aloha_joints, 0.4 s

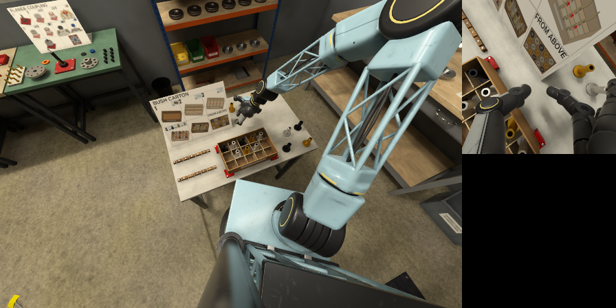R joints 13 41 40 122 3 13 14, 590 307 141, 6 46 -88, 100 -2 5, 29, tips 0 -27 176, 30 125 157, 0 25 178, -30 125 157. Torso joints 558. Base. Head 13 65. Camera -1 217 887, 42 9 -90, 22 -98 0
[0.233, 0.724, 0.693, 2.122, 0.044, 0.221, 0.248, 0.19, 0.000, -0.027, 0.176, 0.030, 0.125, 0.157, 0.000, 0.025, 0.178, -0.030, 0.125, 0.157, 0.558, 0.000, 0.000, 0.000, 0.221, 1.130]

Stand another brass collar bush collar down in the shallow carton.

[0.190, 0.812, 0.658, 1.903, 0.003, 0.371, 0.206, 0.19, 0.000, -0.027, 0.176, 0.030, 0.125, 0.157, 0.000, 0.025, 0.178, -0.030, 0.126, 0.156, 0.558, 0.000, 0.000, 0.000, 0.221, 1.130]
